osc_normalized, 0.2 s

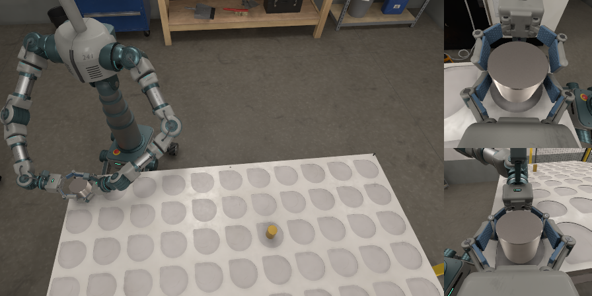R 544 98 61, -17 97 -17, 98 18 0, 96. L 546 91 24, 16 -89 -42, -98 -18 0, 96. Base. Camera 986 807 1167, -57 -10 -82, -19 98 1

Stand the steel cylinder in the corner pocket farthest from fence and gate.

[0.042, -0.163, 0.049, 0.000, 0.000, 0.000, -1.00, -0.033, 0.152, 0.106, 0.000, 0.000, 0.000, -1.00, 0.000, 0.000, 0.000]
